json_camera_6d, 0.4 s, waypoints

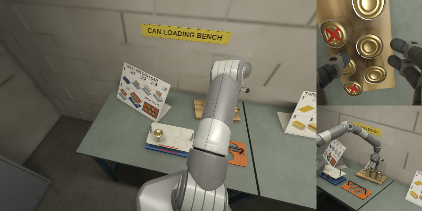R 464 -18 1055, 0 65 76, -29 73 -62, 64, tips 0 -45 176, 30 42 178, 0 42 178, -30 125 157. Base. Camera 927, 0 -65 -76
{"arm": {"position": [0.464, -0.018, 1.055], "rotation": [0.958, 0.216, -0.188, -0.287, 0.731, -0.619], "gripper": 0.064, "thumb": [0.000, -0.045, 0.176], "index": [0.030, 0.042, 0.178], "middle": [0.000, 0.042, 0.178], "ring": [-0.030, 0.125, 0.157]}, "base": [0.000, 0.000, 0.000]}

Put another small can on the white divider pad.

{"arm": {"position": [0.462, -0.007, 1.068], "rotation": [0.939, 0.260, -0.226, -0.344, 0.719, -0.604], "gripper": 0.055, "thumb": [0.000, -0.038, 0.175], "index": [0.030, 0.036, 0.178], "middle": [0.000, 0.036, 0.177], "ring": [-0.030, 0.125, 0.157]}, "base": [0.000, 0.000, 0.000]}
